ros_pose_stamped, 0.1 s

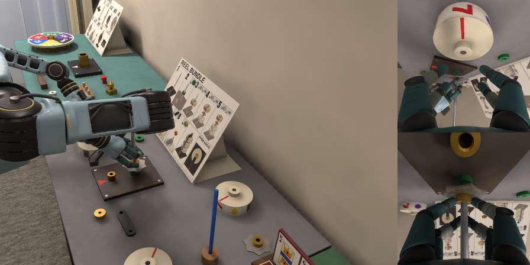R 438 -41 75, 70 -17 -69, 24 97 0, 23, tips 19 -19 131, 19 20 130, -19 6 126, -19 -6 126. L 409 171 102, 18 -66 -73, 96 26 0, 55, tips 18 35 131, 19 -36 131, -19 -35 131, -19 35 131. Base. Camera -70 -842 768, 59 61 -53, 74 -67 5
right_pose: {position: {x: 0.4381, y: -0.0405, z: 0.0755}, orientation: {x: 0.110, y: 0.913, z: -0.045, w: 0.390}}
right_gripper: {position: 0.0228}
right_thumb: {thumb_x: 0.0189, thumb_y: -0.0194, thumb_z: 0.1310}
right_index: {index_x: 0.0186, index_y: 0.0196, index_z: 0.1304}
right_middle: {middle_x: -0.0186, middle_y: 0.0061, middle_z: 0.1263}
right_ring: {ring_x: -0.0186, ring_y: -0.0060, ring_z: 0.1264}
left_pose: {position: {x: 0.4092, y: 0.1713, z: 0.1025}, orientation: {x: 0.564, y: 0.740, z: -0.222, w: 0.290}}
left_gripper: {position: 0.0546}
left_thumb: {thumb_x: 0.0183, thumb_y: 0.0353, thumb_z: 0.1312}
left_index: {index_x: 0.0186, index_y: -0.0356, index_z: 0.1312}
left_middle: {middle_x: -0.0186, middle_y: -0.0351, middle_z: 0.1310}
left_ring: {ring_x: -0.0186, ring_y: 0.0351, ring_z: 0.1311}
base: {forward: 0.0000, left: 0.0000, turn_left: 0.000}

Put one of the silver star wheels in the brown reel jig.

right_pose: {position: {x: 0.4377, y: -0.0410, z: 0.0620}, orientation: {x: 0.110, y: 0.914, z: -0.044, w: 0.389}}
right_gripper: {position: 0.0082}
right_thumb: {thumb_x: 0.0179, thumb_y: -0.0074, thumb_z: 0.1270}
right_index: {index_x: 0.0206, index_y: -0.0004, index_z: 0.1224}
right_middle: {middle_x: -0.0186, middle_y: 0.0011, middle_z: 0.1243}
right_ring: {ring_x: -0.0186, ring_y: -0.0010, ring_z: 0.1243}
left_pose: {position: {x: 0.4091, y: 0.1711, z: 0.1025}, orientation: {x: 0.564, y: 0.740, z: -0.222, w: 0.290}}
left_gripper: {position: 0.0545}
left_thumb: {thumb_x: 0.0183, thumb_y: 0.0360, thumb_z: 0.1306}
left_index: {index_x: 0.0186, index_y: -0.0362, index_z: 0.1312}
left_middle: {middle_x: -0.0186, middle_y: -0.0353, middle_z: 0.1315}
left_ring: {ring_x: -0.0186, ring_y: 0.0352, ring_z: 0.1316}
base: {forward: 0.0000, left: -0.0001, turn_left: 0.000}
